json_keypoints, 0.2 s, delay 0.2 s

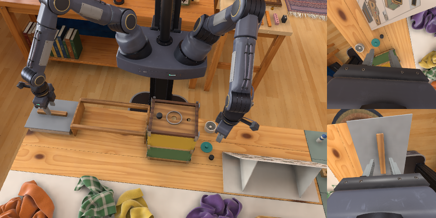R 409 -492 100, 0 0 -100, -100 0 0, 42. L 524 282 221, 0 0 -100, 87 -50 0, 42. Camera 1058 42 1122, -57 -1 -82, -9 99 6
{"right": {"points": [409.3, -492.2, 219.6, 440.3, -492.3, 99.6, 378.4, -492.3, 99.6]}, "left": {"points": [524.0, 282.6, 341.0, 551.2, 266.6, 221.1, 497.2, 297.6, 220.9]}}

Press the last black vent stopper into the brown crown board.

{"right": {"points": [409.4, -492.2, 219.6, 440.3, -492.2, 99.6, 378.5, -492.2, 99.6]}, "left": {"points": [526.1, 287.5, 235.7, 553.7, 271.7, 115.9, 499.6, 302.6, 115.5]}}
